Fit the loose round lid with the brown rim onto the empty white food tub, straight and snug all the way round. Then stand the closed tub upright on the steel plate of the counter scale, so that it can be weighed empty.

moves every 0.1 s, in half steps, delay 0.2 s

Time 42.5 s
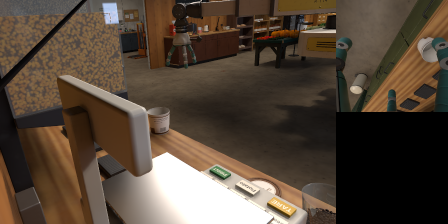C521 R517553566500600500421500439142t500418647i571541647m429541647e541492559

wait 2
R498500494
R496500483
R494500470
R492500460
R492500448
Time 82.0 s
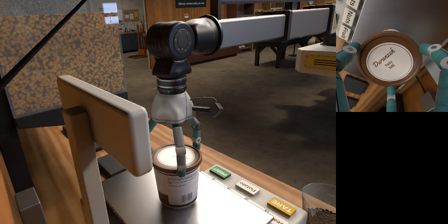C521 R500570369498600499422498437110t500433647i553529647m446529647e521509385

hold
hold
hold
hold
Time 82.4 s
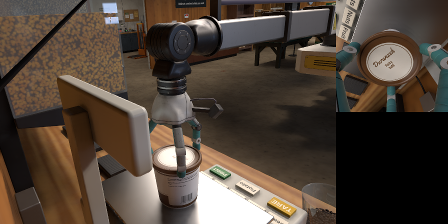C521 R500570369499600499422498437110t500433647i553529647m446529647e520508385

Rt500513501i483491500m518489500
Rt500502500i497498500m503498500
Rt500499500i501500500m500501500
Rm500501500
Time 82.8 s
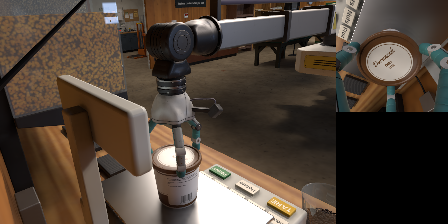C521 R500570369499600499422498437111t500433647i553529647m445530647e520508385

Rt500499500i500501500
Ri500501500m500500501
Rt500496500i503502500m497501500
Rt500495500i508506500m493504500
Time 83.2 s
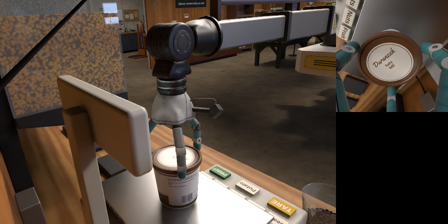C521 R500570369499600499422498437115t500431647i555530647m444531646e521508385

Rt500494500i509507500m492506500
Rt500498500
hold
Rm500501500
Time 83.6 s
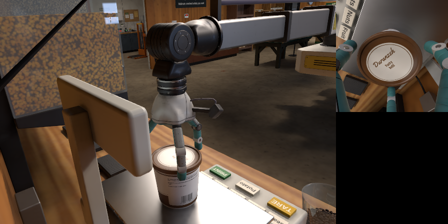C521 R500570369498600499422498437132t500424647i563536647m436536647e521508385

hold
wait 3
R501496502
R501484502e500486500
R500468500e500468500
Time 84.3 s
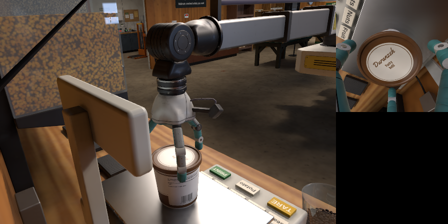C521 R500570369498600499422498437134t500425647i565537647m435538647e521508385

R500456500e500458500
R500452500e500454500
R501458502e500460500
R500474500e500476500
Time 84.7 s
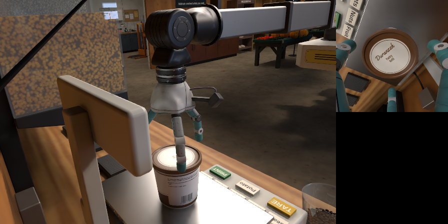C521 R500562369498600499422498437134t500425647i565537647m435538647e521500385

R500492500
hold
hold
hold
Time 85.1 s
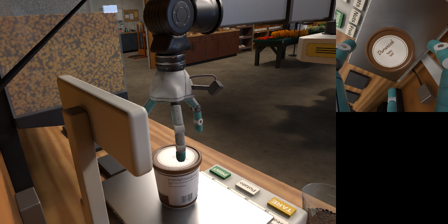C521 R500559369498600499422498437134t500425647i565537647m435538647e521497385

R503500501
R511500509
R535500527
R566500552
R592498573502500499500
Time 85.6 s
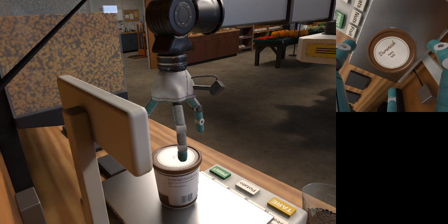C521 R503559371498600499422498437134t500425647i565537647m435538647e524497388

R603498583
R600500578501500497500
R580500562
R547500538
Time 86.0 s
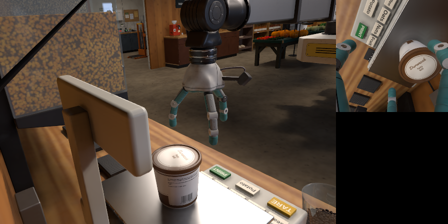C521 R523559387499600499422499437134t500425647i565537647m435538647e543497404

R518500517
hold
hold
hold
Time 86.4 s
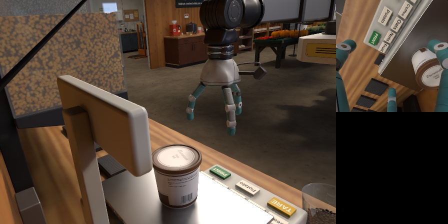C521 R529559393500600499422499437134t500425647i565537647m435538647e549497409

hold
hold
hold
hold
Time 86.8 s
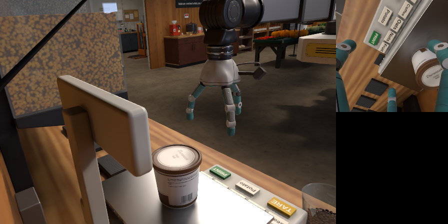C521 R529559393500600500422500437134t500425647i565537647m435538647e549497409

hold
hold
hold
hold
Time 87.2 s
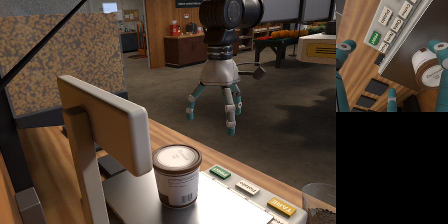C521 R529559393500600500422500437134t500425647i565537647m435538647e549497409

done
